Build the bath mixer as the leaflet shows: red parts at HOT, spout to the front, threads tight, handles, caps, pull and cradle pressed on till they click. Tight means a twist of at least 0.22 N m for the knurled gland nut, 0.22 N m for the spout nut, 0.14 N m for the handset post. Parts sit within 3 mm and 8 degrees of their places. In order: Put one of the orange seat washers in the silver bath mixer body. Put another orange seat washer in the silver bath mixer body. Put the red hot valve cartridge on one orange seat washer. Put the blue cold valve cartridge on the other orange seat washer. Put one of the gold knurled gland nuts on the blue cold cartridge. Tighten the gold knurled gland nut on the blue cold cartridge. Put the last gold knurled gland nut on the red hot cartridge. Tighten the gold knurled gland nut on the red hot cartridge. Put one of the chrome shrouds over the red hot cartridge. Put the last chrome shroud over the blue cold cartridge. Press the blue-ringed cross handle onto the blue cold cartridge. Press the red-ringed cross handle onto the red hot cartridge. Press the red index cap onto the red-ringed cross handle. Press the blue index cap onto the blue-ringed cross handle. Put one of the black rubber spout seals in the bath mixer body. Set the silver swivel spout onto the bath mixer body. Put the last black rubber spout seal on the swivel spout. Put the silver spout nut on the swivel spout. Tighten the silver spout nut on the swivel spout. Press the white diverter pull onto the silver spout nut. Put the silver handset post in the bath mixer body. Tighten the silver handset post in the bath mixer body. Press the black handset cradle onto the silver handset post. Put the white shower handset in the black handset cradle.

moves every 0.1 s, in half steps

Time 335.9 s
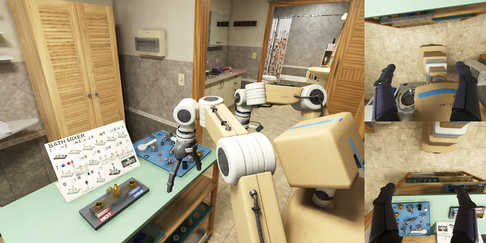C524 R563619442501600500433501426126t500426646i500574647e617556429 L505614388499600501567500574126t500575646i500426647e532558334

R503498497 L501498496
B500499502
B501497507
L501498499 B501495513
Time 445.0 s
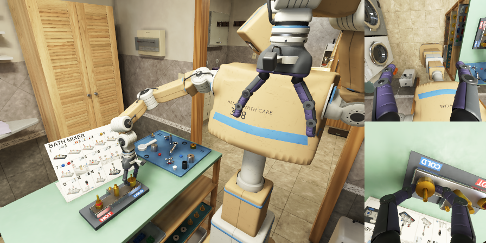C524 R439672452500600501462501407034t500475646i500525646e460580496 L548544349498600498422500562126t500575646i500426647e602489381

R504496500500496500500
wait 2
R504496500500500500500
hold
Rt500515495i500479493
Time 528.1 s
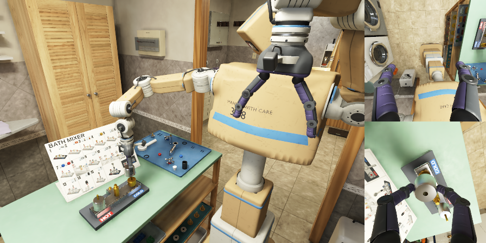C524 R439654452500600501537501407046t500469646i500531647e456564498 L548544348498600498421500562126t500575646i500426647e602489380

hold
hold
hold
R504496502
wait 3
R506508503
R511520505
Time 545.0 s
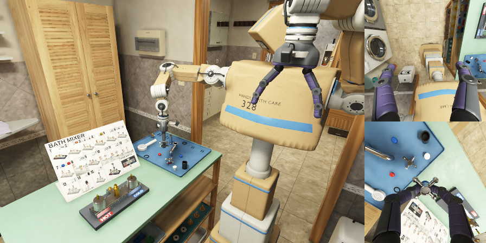C524 R476647498500600501512501401015t500484644i500515645e482554545 L565544371498600498422500562126t500575646i500426647e619489403

B520500500
B526500500
B532500500
B537500500
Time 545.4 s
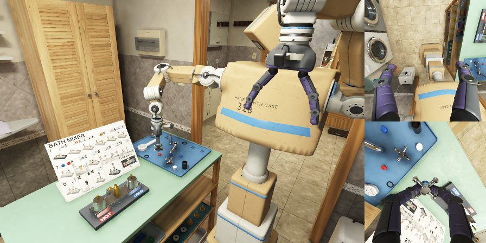C524 R468647488500600501512501401015t500484644i500515645e476555537 L557544361498600498422500562126t500575646i500426647e612489395

B542500500
B544500500
B545501501
B546501501
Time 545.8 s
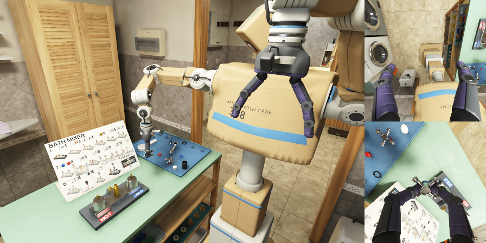C524 R456647473501600501512501401015t500484644i500515645e464554522 L545544346498600498421500562126t500575646i500426647e601489380

B546500500
B542500500
B540500500
B536500500
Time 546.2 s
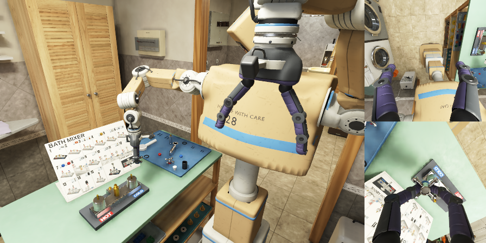C524 R445647459501600501512501401015t500484644i500515645e453554508 L534544332498600498421500562126t500575646i500426647e590489366

B531500500
B525500500
B518500500
B512500500
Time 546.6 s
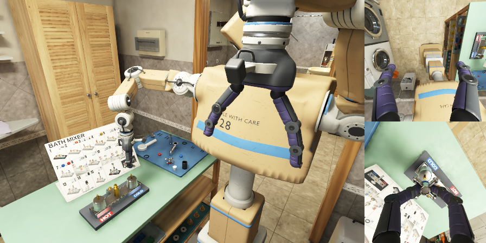C524 R439647452501600501512501401015t500484644i500515645e446554500 L528544325498600498421500562126t500575646i500426647e583489358

hold
hold
hold
hold
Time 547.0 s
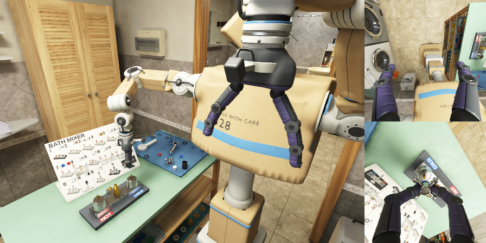C524 R439647451500600501512501401015t500484644i500515645e445554499 L528544325498600498421500562126t500575646i500426647e582489357

hold
hold
hold
hold
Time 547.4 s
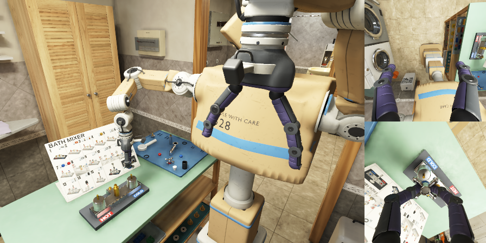C524 R439647451501600501512501401015t500484644i500515645e445554498 L528544324498600498421500562126t500575646i500426647e582489356

R504498502
R504504504
R504512504
R506514503
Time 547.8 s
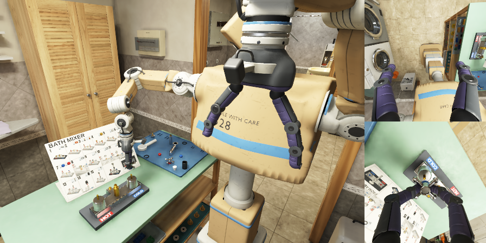C524 R439649452501600501512501401015t500484644i500515645e445555498 L528544324498600498421500562126t500575646i500426647e582489357

R506512503
Rt500524488i500463477
R504500502
hold
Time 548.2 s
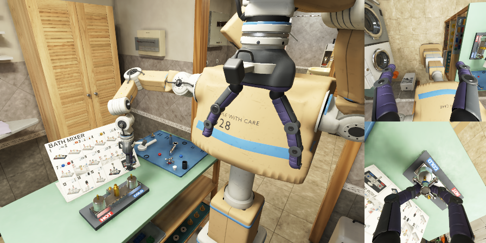C524 R439651452501600501512501401015t500484645i500515645e445555498 L528544324498600498421500562126t500575646i500426647e582489357

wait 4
R502494500
hold
hold
hold
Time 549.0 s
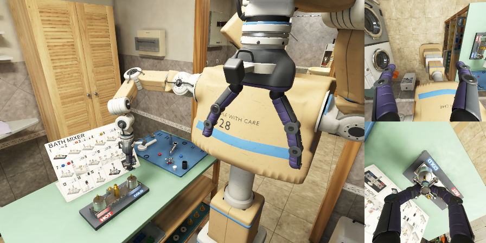C524 R439651452500600501512501401015t500484645i500515645e445555498 L528544324498600498421500562126t500575646i500426647e582489357

R502510502500502500500
R500524504500504500500
R500524502
R502518502
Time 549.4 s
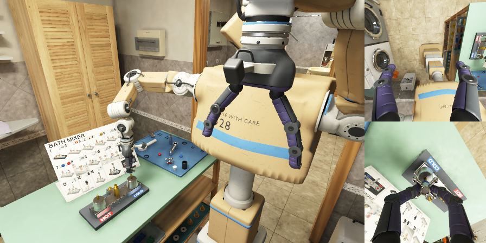C524 R439655452501600501510501401015t500484644i500515645e445558498 L528544324498600498421500562126t500575646i500426647e582489357

hold
R504500500
R504496500
hold
hold
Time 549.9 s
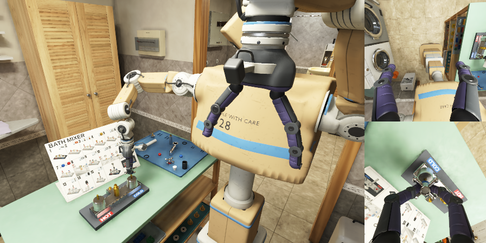C524 R439656452501600501510501401015t500484645i500515645e445559498 L528544324498600498421500562126t500575646i500426647e582489356

hold
R504498502
R504500502
R504504502
R504506500
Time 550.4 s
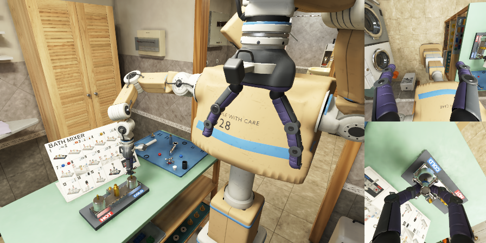C524 R439658452501600501510501401015t500484645i500515645e445559498 L528544324498600498421500562126t500575646i500426647e582489357

R504508500
R504506500
R504506502
R502506502
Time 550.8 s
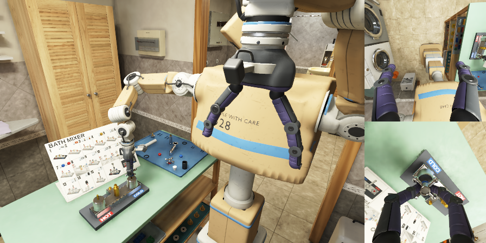C524 R439660452501600501510501401015t500484644i500515645e445561497 L528544324498600498421500562126t500575646i500426647e582489357

R502506502
R504506502
R504506502
R504506500
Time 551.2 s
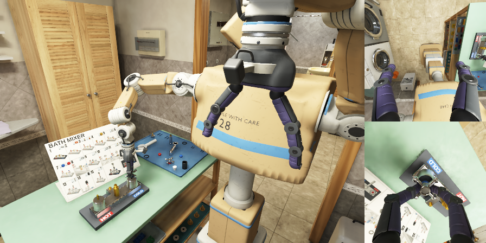C524 R439662452501600501510501401015t500484644i500515645e445562497 L528544324498600498421500562126t500575646i500426647e582489357

R504506500
R502506500
R502506500
R502504500
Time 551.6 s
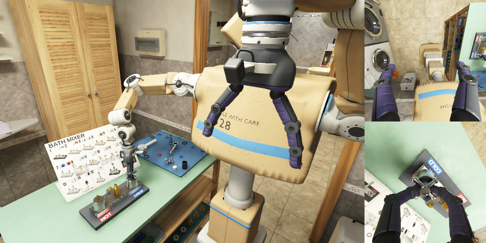C524 R439663452501600501510501401014t500484644i500515645e445563497 L528544324498600498421500562126t500575646i500426647e582489357

hold
hold
R502496500
hold
hold
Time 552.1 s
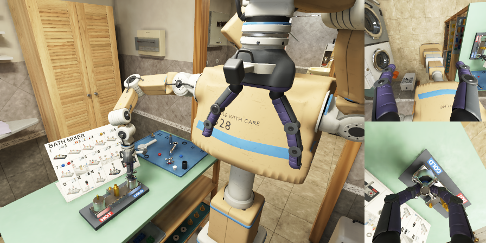C524 R439663452501600501510501401014t500484645i500515645e445563497 L528544325498600498421500562126t500575646i500426647e582489357

hold
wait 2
R504498502t500514495i500478490
Rt500501500i500498500
Rt500498500i500502500
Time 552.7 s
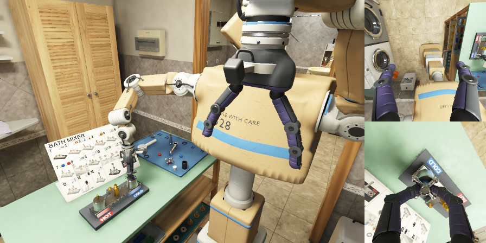C524 R439663452501600501510501401017t500483645i500516646e445563497 L528544324498600498421500562126t500575646i500426647e582489357

Rt500496500i500503500
Rt500494500i500506500
Rt500494501i500507501
hold
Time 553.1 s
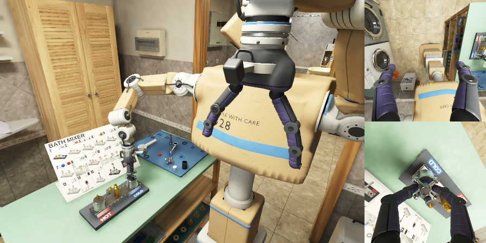C524 R439664452501600501510501401030t500476646i500522646e445563497 L528544325498600498421500562126t500575646i500426647e582489357

hold
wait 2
R502488500
R502474500
R509458509
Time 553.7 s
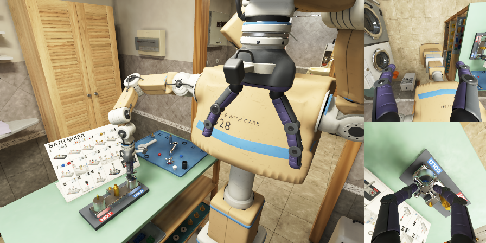C524 R439661452501600501510501401033t500475646i500524646e445562497 L528544324498600498421500562126t500575646i500426647e582489357

R521450528500498500500
R536460550500496500500
R551490571500494500500
R556516580500492500500
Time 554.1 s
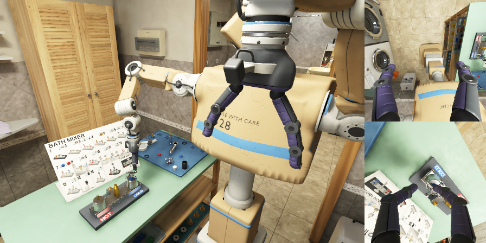C524 R446655462500600501513501401033t500475646i500524646e447547501 L528544324498600498421500562126t500575646i500426647e582489357

R558528586498490500500
R558534584498492500500
R558538584500492500500
R556542584500492500500
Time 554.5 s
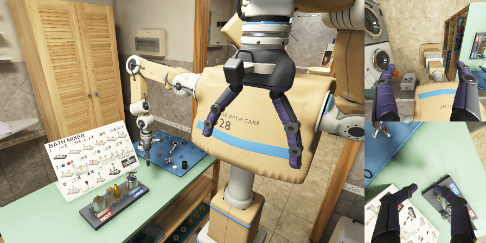C524 R458663480500600501519501402033t500475646i500524646e449541502 L528544325498600498421500562126t500575646i500426647e582489357

R556546582498492500500
R553548576498494502500
R551548571500494502500
R543542561500494502500
